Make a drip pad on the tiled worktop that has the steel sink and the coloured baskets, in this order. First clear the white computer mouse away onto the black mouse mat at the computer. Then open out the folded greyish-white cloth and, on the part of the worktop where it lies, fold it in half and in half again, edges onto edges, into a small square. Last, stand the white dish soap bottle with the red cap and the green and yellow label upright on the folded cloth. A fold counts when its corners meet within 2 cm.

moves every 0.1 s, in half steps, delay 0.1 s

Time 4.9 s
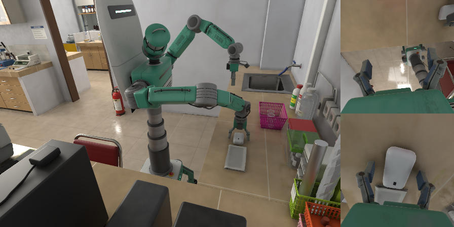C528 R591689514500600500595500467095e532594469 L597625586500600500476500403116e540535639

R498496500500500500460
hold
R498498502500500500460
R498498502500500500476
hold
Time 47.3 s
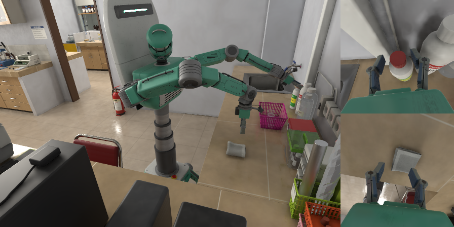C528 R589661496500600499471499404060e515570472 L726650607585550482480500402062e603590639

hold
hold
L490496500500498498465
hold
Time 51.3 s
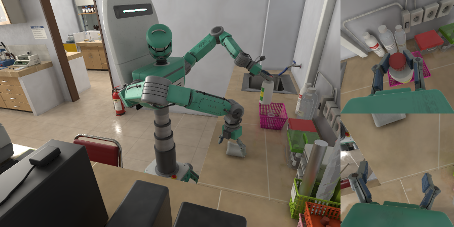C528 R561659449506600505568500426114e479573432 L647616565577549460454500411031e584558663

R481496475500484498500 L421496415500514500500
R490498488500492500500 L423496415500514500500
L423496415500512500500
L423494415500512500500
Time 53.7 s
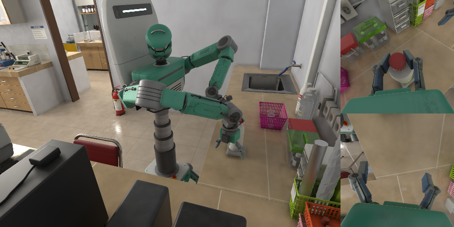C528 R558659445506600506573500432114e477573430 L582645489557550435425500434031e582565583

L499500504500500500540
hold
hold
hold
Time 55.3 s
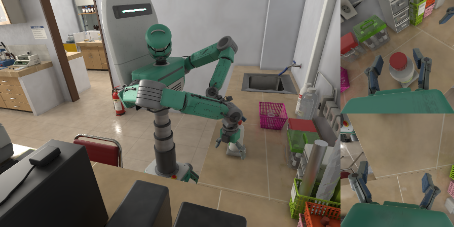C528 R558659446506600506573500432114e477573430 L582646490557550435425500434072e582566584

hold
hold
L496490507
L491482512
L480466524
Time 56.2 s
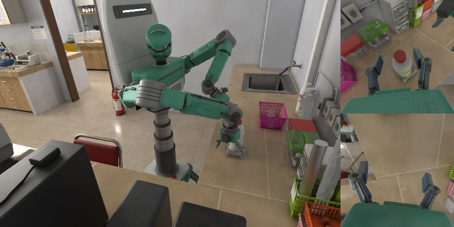C528 R558659446506600506573500432114e477573431 L575631497557550434424500435089e579554592

L470402534500498500527
L475418529
L483442521500500500500
L493468513
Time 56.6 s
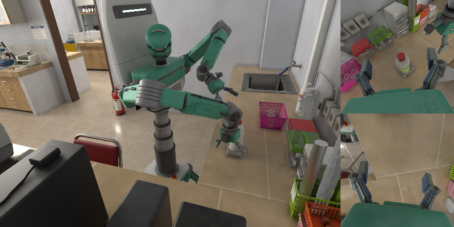C528 R558659446506600506573500432114e477573430 L570615503557550435425500434116e574543601

hold
hold
hold
L498496502
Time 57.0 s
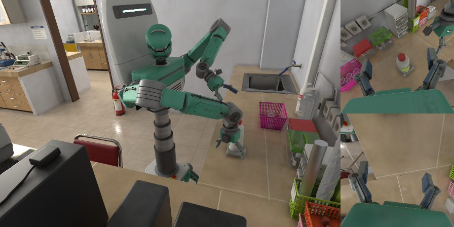C528 R558659446506600506573500432114e477573431 L570614503557550435425500434116e574542602

hold
hold
L499498504
hold
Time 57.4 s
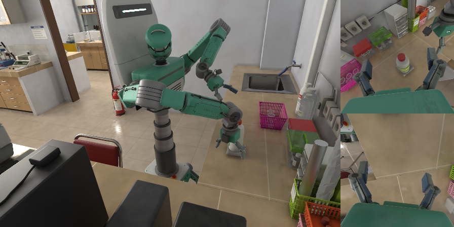C528 R558659446506600506573500432114e477573431 L570614503557550435425500434116e574542602

hold
hold
hold
hold
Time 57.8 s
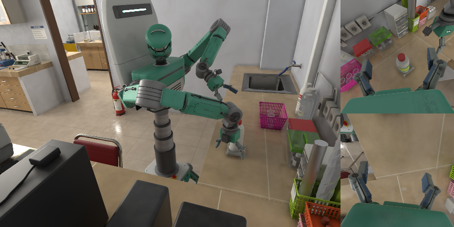C528 R558659446506600506573500432114e477573431 L570614503557550435425500434116e574542602

done
